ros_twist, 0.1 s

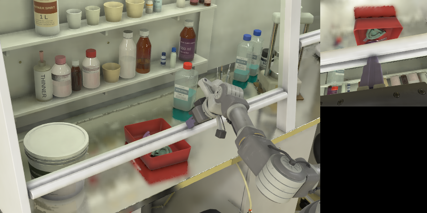R 529 -184 1056, 47 -46 -76, 70 71 0, 0. Camera 523 1179 1869, 7 -87 -49, -99 -11 6

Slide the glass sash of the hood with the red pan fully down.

twist: {linear: {x: -0.029, y: 0.021, z: -0.182}, angular: {x: 0.00, y: 0.00, z: 0.00}}
gripper: {position: 0.000}
